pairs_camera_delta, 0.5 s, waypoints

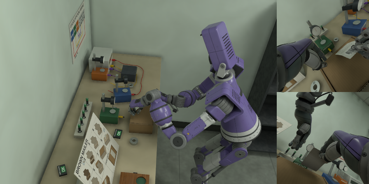R 48 54 1955, -91 31 28, -42 -73 -54, 0, tips 15 41 123, 20 51 125, 5 52 124, -12 47 120. L -12 127 1896, -1 71 70, 95 23 -22, 3, tips 15 -38 124, 21 -56 126, 4 -56 125, -12 -57 121. Base. Camera 1425, 5 -78 -62

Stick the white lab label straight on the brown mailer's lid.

R: position x=+12 y=+27 z=+21 rotation rx=-0.2 ry=-0.1 rz=+0.1 thumb thumb_x=+1 thumb_y=+12 thumb_z=-5 index index_x=+0 index_y=-9 index_z=-4 middle middle_x=+0 middle_y=-5 middle_z=-2 ring ring_x=+0 ring_y=+0 ring_z=+0 | L: position x=+2 y=-36 z=+72 rotation rx=-3.9 ry=-10.8 rz=-7.1 grip=+1 thumb thumb_x=+0 thumb_y=+0 thumb_z=+0 index index_x=+0 index_y=+0 index_z=+0 middle middle_x=+0 middle_y=+0 middle_z=+1 ring ring_x=+0 ring_y=+0 ring_z=+0 | base forward=+0 left=+0 turn_left=+0.0
